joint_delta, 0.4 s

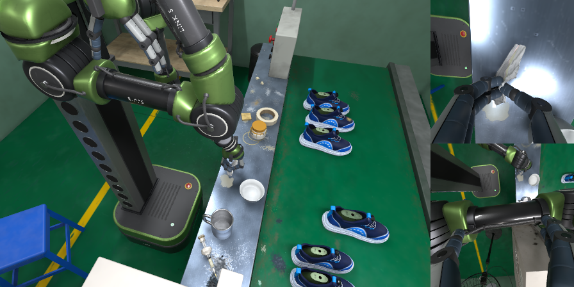R joints -1 77 130 -1 113 0, 262 -218 1399, 0 0 -100, 100 0 0, 126, tips 0 -75 146, 12 74 147, -12 74 147. L joints -35 -2 101 -24 -66 -141, 455 6 764, 1 -1 -100, 100 0 1, 0, tips 0 5 142, 12 -7 144, -12 -6 144. Torso joints 606. Camera 573 -612 1680, -19 61 -77, 96 29 -1

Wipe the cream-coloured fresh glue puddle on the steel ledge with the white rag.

R500500499500500500500 L535479518518514464500t500487494i500511495m500512495
